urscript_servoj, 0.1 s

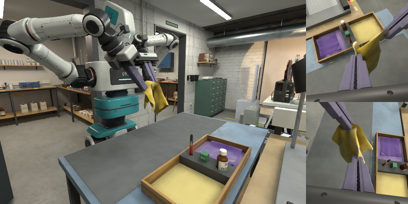R joints 136 51 -124 93 -29 70 -61, 464 -146 306, 1 65 -76, 100 -1 1, 2. L joints 137 14 -98 112 95 -73 -95, 426 -42 312, 61 -15 -78, -27 -96 -2, 3. Torso joints 372. Base. Camera 892 -532 364, -68 70 -20, 72 70 -1
servoj([2.3673, 0.8827, -2.1572, 1.6249, -0.4980, 1.2181, -1.0573]) # right
rq_move(250) # right
servoj([2.3979, 0.2367, -1.7062, 1.9611, 1.6620, -1.2702, -1.6553]) # left
rq_move(250) # left
set_torso([0.372])
set_base([0.000, 0.000, 0.0000])

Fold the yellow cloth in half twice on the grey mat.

servoj([2.3726, 0.8747, -2.1546, 1.6100, -0.4934, 1.2398, -1.0506]) # right
rq_move(248) # right
servoj([2.3998, 0.2362, -1.7032, 1.9583, 1.6664, -1.2747, -1.6587]) # left
rq_move(248) # left
